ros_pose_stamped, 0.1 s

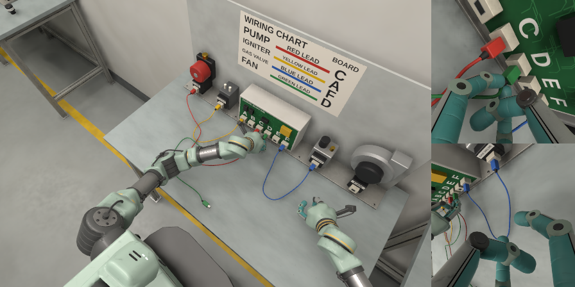R 587 -126 1007, 56 48 -67, -51 -43 -74, 36, tips 0 28 102, 22 12 147, -21 12 147. L 710 186 919, 74 4 -67, 67 6 74, 15, tips 0 -28 101, 8 -2 143, -10 -3 144. Base. Camera 155 -128 1896, 35 39 -85, 71 -71 -3
right_pose: {position: {x: 0.5869, y: -0.1263, z: 1.0068}, orientation: {x: -0.829, y: 0.384, z: -0.169, w: 0.369}}
right_gripper: {position: 0.0355}
right_thumb: {thumb_x: 0.0000, thumb_y: 0.0282, thumb_z: 0.1025}
right_index: {index_x: 0.0215, index_y: 0.0122, index_z: 0.1468}
right_middle: {middle_x: -0.0213, middle_y: 0.0118, middle_z: 0.1468}
left_pose: {position: {x: 0.7096, y: 0.1858, z: 0.9194}, orientation: {x: 0.620, y: 0.672, z: 0.291, w: 0.281}}
left_gripper: {position: 0.0147}
left_thumb: {thumb_x: 0.0000, thumb_y: -0.0281, thumb_z: 0.1011}
left_index: {index_x: 0.0077, index_y: -0.0016, index_z: 0.1428}
left_middle: {middle_x: -0.0097, middle_y: -0.0026, middle_z: 0.1436}
base: {forward: 0.0000, left: 0.0000, turn_left: 0.000}

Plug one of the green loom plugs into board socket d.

right_pose: {position: {x: 0.5868, y: -0.1262, z: 1.0067}, orientation: {x: -0.829, y: 0.384, z: -0.169, w: 0.369}}
right_gripper: {position: 0.0354}
right_thumb: {thumb_x: 0.0000, thumb_y: 0.0280, thumb_z: 0.1019}
right_index: {index_x: 0.0216, index_y: 0.0122, index_z: 0.1467}
right_middle: {middle_x: -0.0214, middle_y: 0.0118, middle_z: 0.1468}
left_pose: {position: {x: 0.7091, y: 0.1857, z: 0.9197}, orientation: {x: 0.621, y: 0.671, z: 0.291, w: 0.282}}
left_gripper: {position: 0.0245}
left_thumb: {thumb_x: 0.0000, thumb_y: -0.0285, thumb_z: 0.1013}
left_index: {index_x: 0.0147, index_y: -0.0057, index_z: 0.1418}
left_middle: {middle_x: -0.0167, middle_y: -0.0066, middle_z: 0.1426}
base: {forward: 0.0001, left: 0.0000, turn_left: 0.000}
